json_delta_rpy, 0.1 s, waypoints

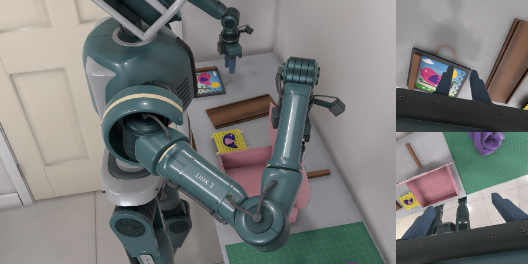R 363 -206 386, 0 0 -100, 0 -100 0, 110. L 306 508 96, 0 0 -100, 29 -96 0, 32. Base. Camera 146 -919 1141, 1 72 -69, 100 -5 -3

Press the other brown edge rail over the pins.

{"right": {"position": {"x": -1.4, "y": -1.0, "z": 0.3}, "rotation": {"roll": 0.0, "pitch": -0.1, "yaw": 0.0}}, "left": {"position": {"x": -0.5, "y": 0.1, "z": 0.7}, "rotation": {"roll": 0.0, "pitch": -0.1, "yaw": 0.0}}, "base": {"forward": -26.0, "left": 1.2, "turn_left": -6.8}}
